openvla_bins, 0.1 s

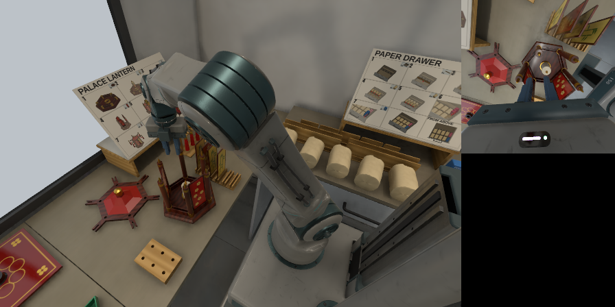R -191 -10 705, -1 72 69, 100 2 0, 23. Base. Camera 1525, 1 -72 -70

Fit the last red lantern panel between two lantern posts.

138 120 137 128 138 138 53 128 128 128
